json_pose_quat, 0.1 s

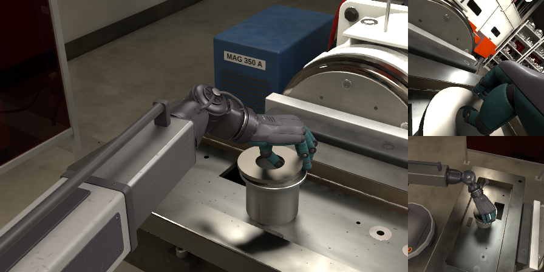R 837 38 102, 29 -23 -93, 71 -59 37, 20, tips 17 27 121, 22 63 123, 5 62 122, -12 57 119, -27 60 108. Camera 14 -394 704, 68 53 -51, 60 -80 -4
{"arm": {"position": [0.837, 0.038, 0.102], "rotation": [0.171, 0.889, 0.417, 0.085], "gripper": 0.020, "thumb": [0.017, 0.027, 0.121], "index": [0.022, 0.063, 0.123], "middle": [0.005, 0.062, 0.122], "ring": [-0.012, 0.057, 0.119], "little": [-0.027, 0.060, 0.108]}}

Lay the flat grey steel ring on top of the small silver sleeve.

{"arm": {"position": [0.836, 0.038, 0.101], "rotation": [0.169, 0.889, 0.417, 0.084], "gripper": 0.005, "thumb": [0.019, 0.052, 0.112], "index": [0.021, 0.048, 0.119], "middle": [0.005, 0.058, 0.120], "ring": [-0.012, 0.055, 0.118]}}
